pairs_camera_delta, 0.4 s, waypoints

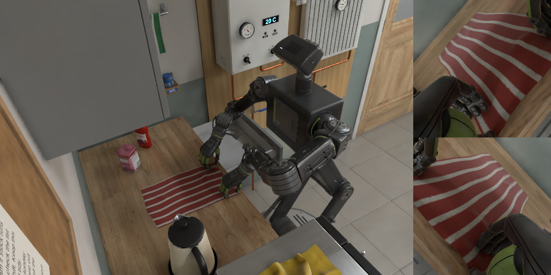R 28 130 1560, 9 79 61, -75 46 -48, 30, tips 15 24 124, 21 69 126, 4 69 125, -12 70 121, -27 72 109. L 110 235 1416, 9 78 62, 99 -16 6, 30, tips 15 -24 124, 21 -69 125, 4 -69 125, -12 -70 122, -28 -72 109. Base. Camera 2002, -9 -78 -62

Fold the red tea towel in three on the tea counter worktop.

R: position x=-1 y=+4 z=+1 rotation rx=+0.4 ry=+0.0 rz=+0.4 grip=-30 thumb thumb_x=+3 thumb_y=+30 thumb_z=-10 index index_x=+0 index_y=-17 index_z=-5 middle middle_x=+0 middle_y=-8 middle_z=-2 ring ring_x=+0 ring_y=-7 ring_z=+0 little little_x=-1 little_y=-7 little_z=+0 | L: position x=-2 y=+3 z=+2 rotation rx=+0.2 ry=+0.5 rz=+0.1 grip=-30 thumb thumb_x=+3 thumb_y=-32 thumb_z=-11 index index_x=+0 index_y=+17 index_z=-5 middle middle_x=+0 middle_y=+8 middle_z=-3 ring ring_x=+0 ring_y=+6 ring_z=+0 little little_x=+0 little_y=+6 little_z=+0 | base forward=+0 left=+0 turn_left=+0.1
